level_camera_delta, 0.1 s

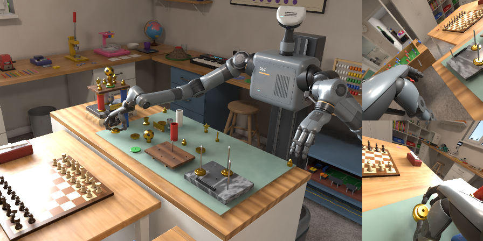R -323 764 1576, -2 97 -26, -99 2 14, 25, tips 17 18 108, 27 75 109, 6 44 68, -13 41 60. L 446 555 1047, 0 100 0, 73 0 68, 96, tips 17 13 122, 29 -106 123, 6 -107 125, -18 -107 121. Base. Camera 799, 1 40 91, 100 -2 0

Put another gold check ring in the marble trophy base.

R529482471500490500485t501506498i500494498m500499498r500500500 L500500500500500500500 B500500500
